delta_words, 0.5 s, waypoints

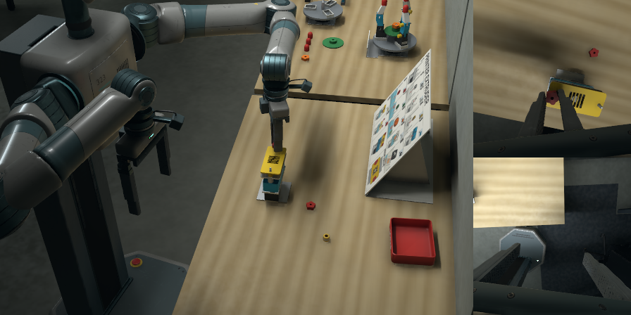R -236 971 1105, 0 100 0, -40 0 -92, 128. L 60 1191 1533, 0 100 0, 15 0 -99, 25. Base. Camera 1333, -3 63 78, 100 5 0

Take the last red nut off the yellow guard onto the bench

R left 1 tipaway 0 L up 3 ccw 31 close 11 B500500500
